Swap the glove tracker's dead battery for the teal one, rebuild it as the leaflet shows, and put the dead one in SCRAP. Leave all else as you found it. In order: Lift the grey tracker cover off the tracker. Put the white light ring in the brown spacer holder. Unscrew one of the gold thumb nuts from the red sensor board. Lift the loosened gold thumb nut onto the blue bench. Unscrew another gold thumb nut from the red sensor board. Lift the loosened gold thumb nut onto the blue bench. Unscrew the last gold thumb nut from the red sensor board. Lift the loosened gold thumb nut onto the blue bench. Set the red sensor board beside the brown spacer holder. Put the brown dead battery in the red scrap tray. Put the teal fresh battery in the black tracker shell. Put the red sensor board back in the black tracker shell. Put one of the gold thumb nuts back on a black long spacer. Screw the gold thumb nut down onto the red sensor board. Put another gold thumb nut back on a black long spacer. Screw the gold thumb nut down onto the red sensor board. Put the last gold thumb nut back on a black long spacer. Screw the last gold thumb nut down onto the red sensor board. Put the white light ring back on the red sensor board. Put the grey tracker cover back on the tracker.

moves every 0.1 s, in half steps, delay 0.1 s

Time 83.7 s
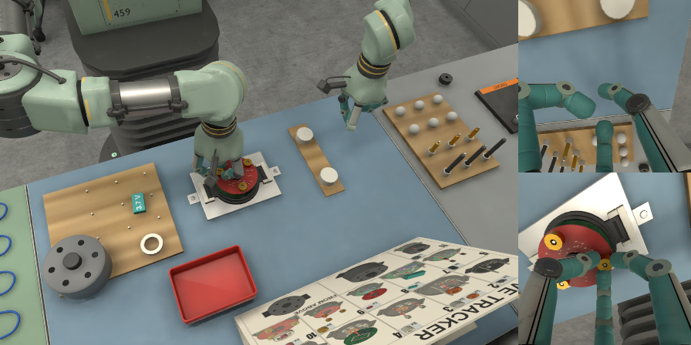C559 R494665349500600500408500539013t500486646i512509646m487506645e424599338 L565660384500600500431500572010t500500647i516490608m484490609e581604453

R496498502500358500500i493491495m510497496
R496498502500356500500
R496498500500358500500
R496498500500358500500
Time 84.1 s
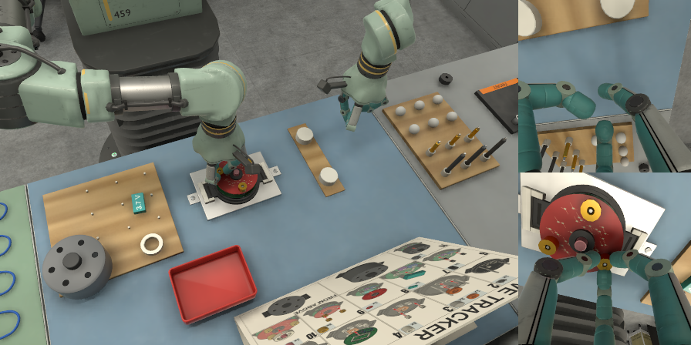C559 R494665349500600500410500456013t500486646i512508646m488507645e425595339 L565660384500600500431500572010t500500647i516490608m484490609e581604453

R496498500500358500500
R498498500500358500500
R498498500500366500500
R498498500500406500500
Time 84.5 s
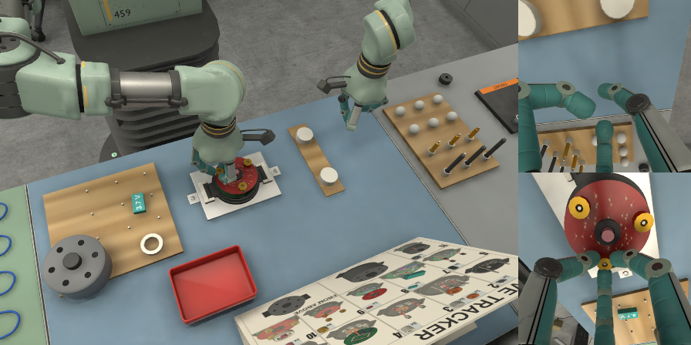C559 R494665349500600500474500403013t500486646i512508646m488507646e425591340 L565660384500600500431500572010t500500647i516490608m484490609e581604453

R498498500500450500500
hold
hold
hold
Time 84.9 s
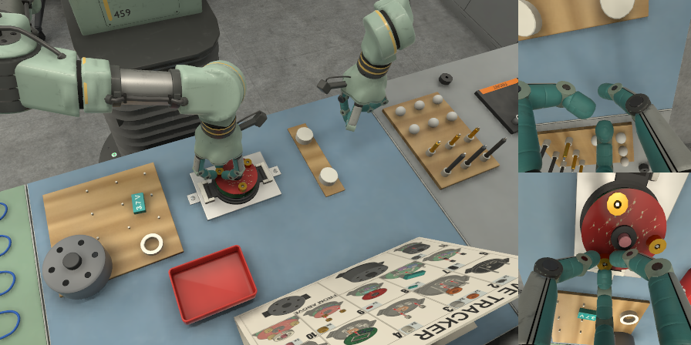C559 R494665349500600500506500400013t500485646i512508646m488507646e425591340 L565660384500600500431500572010t500500647i516490608m484490609e581604453

R498494502500502500500t500506497i494493496m506498497
R498488502500508500500t500502499i498498499m502499499
R498482502500526500500t500499500i501500500m499500500
R498478502500552500500t500498500i502501500m498501500e500506498
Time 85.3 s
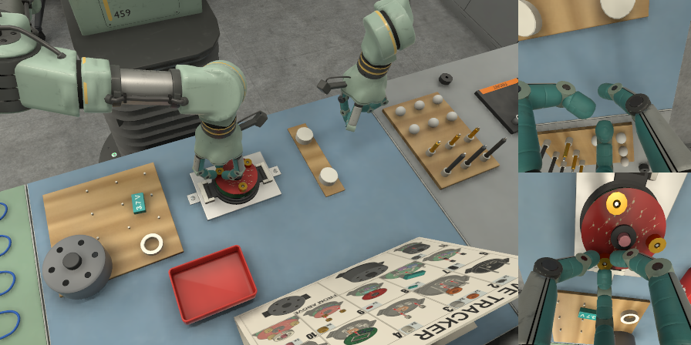C559 R494665349500600500503500400014t500485646i513508646m488507646e425590340 L565660384500600500431500572010t500500647i516490608m484490609e581604453

R498480502500588500500t500497500i502501500m497502500e496512496
R498488502500618500500t500497500m497502500e500516496
R498494502498638500500t500497500i502501500
R498496502498644500500i502501500m498501501
